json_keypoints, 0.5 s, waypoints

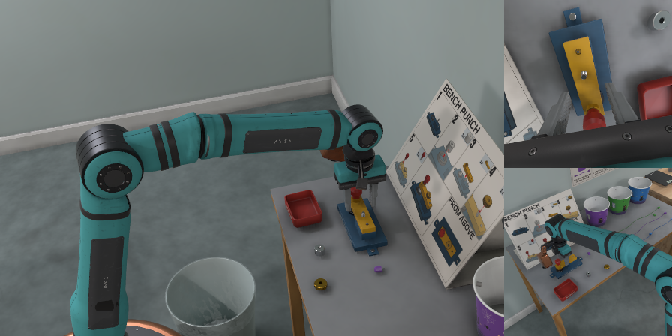R 639 380 70, 0 0 -100, -91 -42 0, 50. Camera 828 -880 1228, -26 73 -63, 96 25 -11
{"arm": {"points": [638.9, 380.3, 190.4, 670.5, 395.0, 70.4, 606.9, 365.8, 70.5]}}

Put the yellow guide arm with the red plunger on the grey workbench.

{"arm": {"points": [638.8, 379.6, 170.9, 670.5, 394.5, 50.9, 606.9, 365.3, 50.9]}}
